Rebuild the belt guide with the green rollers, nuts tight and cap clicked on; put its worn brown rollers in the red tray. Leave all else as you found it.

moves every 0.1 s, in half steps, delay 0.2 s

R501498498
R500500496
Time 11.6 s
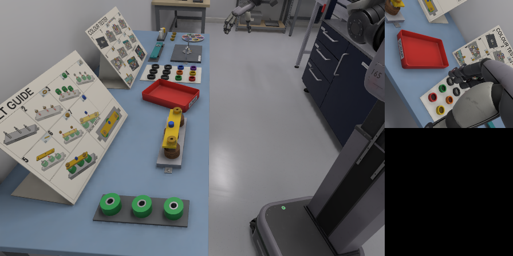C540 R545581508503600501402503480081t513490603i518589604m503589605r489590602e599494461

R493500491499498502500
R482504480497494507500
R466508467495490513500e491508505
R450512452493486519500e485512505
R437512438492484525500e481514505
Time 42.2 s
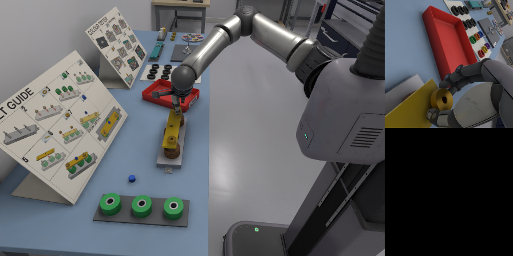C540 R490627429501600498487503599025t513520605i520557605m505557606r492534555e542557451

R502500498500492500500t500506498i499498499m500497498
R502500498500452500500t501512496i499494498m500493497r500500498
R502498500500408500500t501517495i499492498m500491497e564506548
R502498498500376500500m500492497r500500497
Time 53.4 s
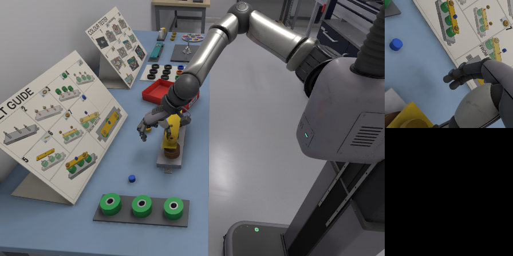C540 R470628390503600501400503499056t504505604i520574606m505574605r492534555e536553443

R538500480t510497500
R542500498t508494500
R539498516t504492500
R532498527t500491500
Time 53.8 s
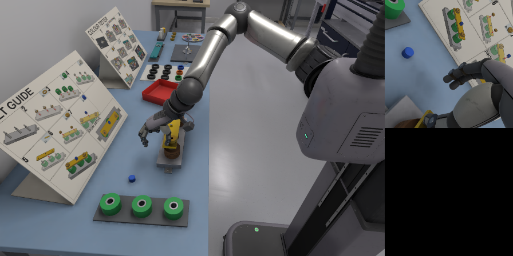C540 R474628386503600501400503498050t516511604i520574606m505574605r492534555e535552442

R528498525t497493500e525506529
R527498515t495495500
R520498506t493498500
Rt496501500
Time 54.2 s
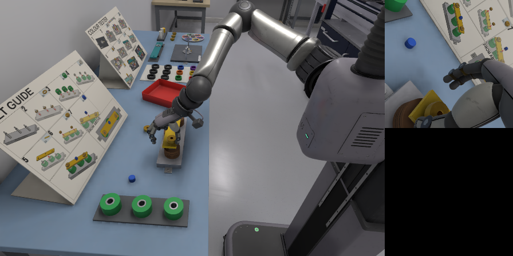C540 R479628390503600501400503499059t517502604i520574606m505574605r492534555e539553447

Rt498503500
hold
hold
R492498497
R482498500
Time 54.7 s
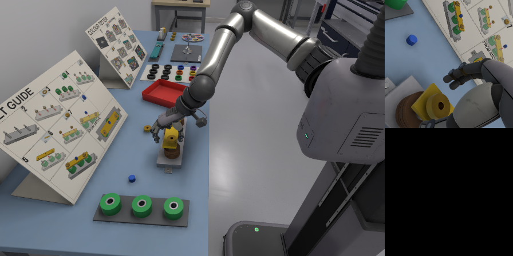C540 R480628390503600501400503499058t513503604i520574606m505574605r492534555e540553448

R477498512
R478500522
R472498523t499503500
R464500517t498506500
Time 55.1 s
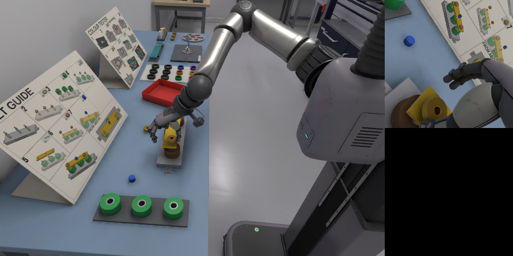C540 R478628391503600501400503499061t514501604i520574606m505574605r492534555e540553447

R458498500t498508501
R462500482t500509501
R473498465t503508501
R492498459t505506500
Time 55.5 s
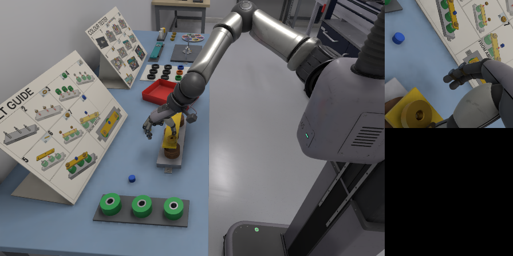C540 R472628394503600501400503499060t509501604i520574606m505574605r492534555e538553446

R510498459
R527500466t506500500e493504493
R536498481t503497500
R543500496t503494500
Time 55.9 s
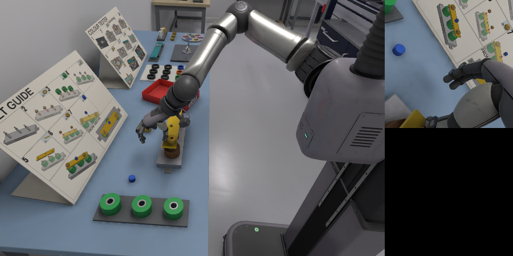C540 R470628388503600501400503499050t512511604i520574606m505574605r492534555e535552442

R539500514t501492500
R529502529t498491500
R512502537t495491500
R494500540t492493500
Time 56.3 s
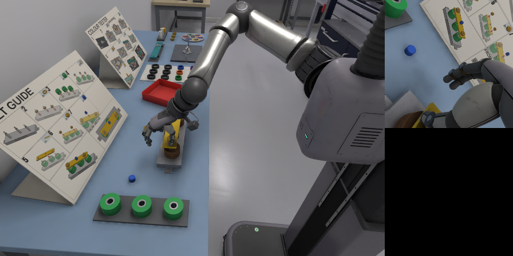C540 R477628387503600501400503499052t519509604i520574606m505574605r492534555e537553445

R475500534t490497500
R462500520t490502500
R458500500t493506500
R462500480t497508500
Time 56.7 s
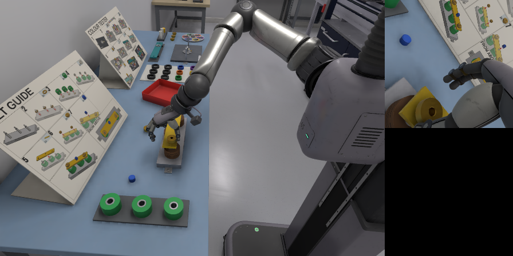C540 R476628393503600501400503499065t513496604i520574606m505574605r492534555e540553447

R473498465t501508501
R490496459t505507501
R510496461t508505501e485504485
R527498464t509502501
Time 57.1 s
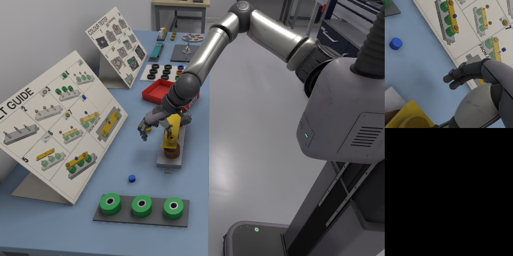C540 R470628391503600501400503499058t504504604i520574606m505574605r492534555e535552443

R540500480t509498501
R545500496t507494501
R539500516t504492500
R529500529t500492500
